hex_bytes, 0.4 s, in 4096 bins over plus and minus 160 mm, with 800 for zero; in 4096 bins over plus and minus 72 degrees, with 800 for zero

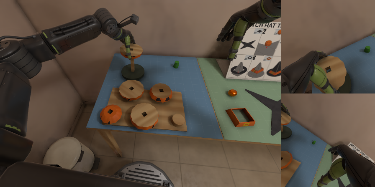R 288 219 374, 0 100 0, 15 0 99, 96, tips 15 -12 123, 21 106 124, 4 106 125, -13 107 122, -28 104 102. L -47 356 573, 29 96 2, -8 4 -100, 96, tips 16 21 118, 21 -109 122, 4 -106 126, -12 -103 122, -28 -102 103. Base. Camera 515, 0 79 62, 100 0 0

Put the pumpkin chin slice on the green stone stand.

8008008008008008000008008008008008008008008008008008008008008008008118027FF80080080000080080080080080080080080080080381B806800800800800800800
